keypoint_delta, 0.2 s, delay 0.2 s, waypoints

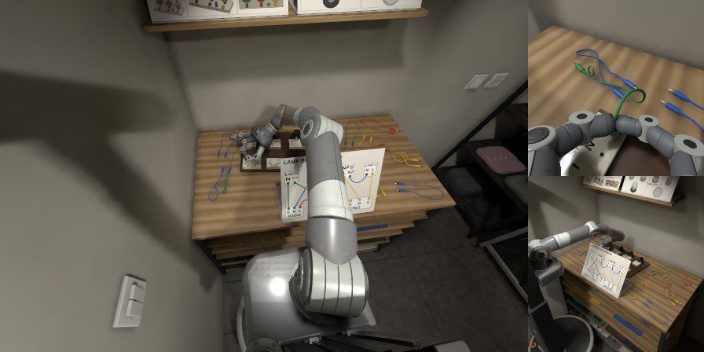R -98 797 681, -71 57 -41, -50 0 86, 0, tips 0 -13 158, 30 117 163, 0 9 160, -30 119 162. Base. Head -9 55. Camera 877, 0 82 57, 100 0 0

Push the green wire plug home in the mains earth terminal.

R499511499504502496500502504t500505497i500494504m500490495r500492506 B500500500 E502500
